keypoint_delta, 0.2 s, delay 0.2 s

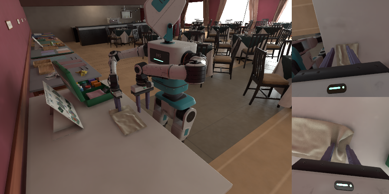R -246 683 1071, 3 100 -3, -52 4 85, 48. L -33 524 814, 0 100 0, -82 0 -57, 50. Base. Camera 1500, -2 48 88, 100 3 0

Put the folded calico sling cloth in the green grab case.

R500506500 B500500500
